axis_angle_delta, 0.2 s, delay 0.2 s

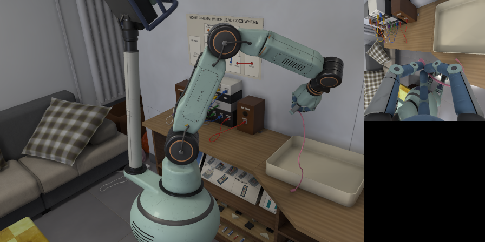R 389 -211 394, 33 54 -78, -40 -66 -63, 3, tips 0 -11 145, 8 4 137, -9 3 137. Base. Camera -664 -674 923, 62 64 -45, 69 -72 -7

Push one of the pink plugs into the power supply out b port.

position: 2.7 0.5 10.3; rotation: 0.74 -0.46 -0.49 11.3; gripper: 0.0; thumb: 0.0 0.5 -0.3; index: -1.1 -0.4 -0.8; middle: 1.1 -0.4 -0.8
